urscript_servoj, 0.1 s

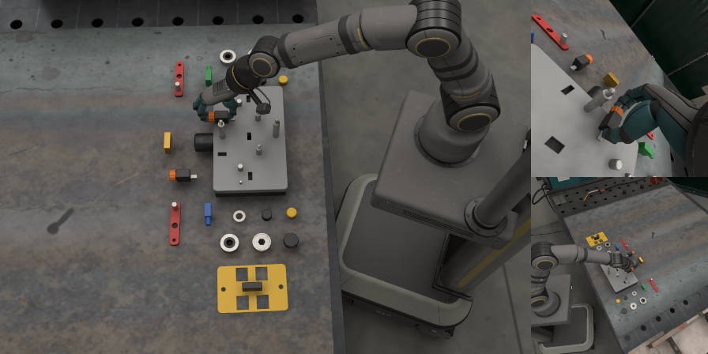R joints -23 23 -10 102 24 21 -28, 546 159 72, 0 0 -100, 92 39 0, 40, tips 13 13 104, 20 65 105, 5 65 105. Torso joints 506. Base. Camera 216 764 1215, 14 -40 -91, -93 -36 1
servoj([-0.4071, 0.3946, -0.1723, 1.7753, 0.4232, 0.3578, -0.4802])
rq_move(129)
set_thumb([0.013, 0.013, 0.104])
set_index([0.020, 0.065, 0.105])
set_middle([0.005, 0.065, 0.105])
set_torso([0.506])
set_base([0.000, 0.000, 0.0000])

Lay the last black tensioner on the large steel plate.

servoj([-0.4164, 0.3901, -0.1844, 1.7714, 0.4254, 0.3675, -0.4804])
rq_move(179)
set_thumb([0.014, 0.032, 0.101])
set_index([0.019, 0.055, 0.104])
set_middle([0.005, 0.057, 0.103])
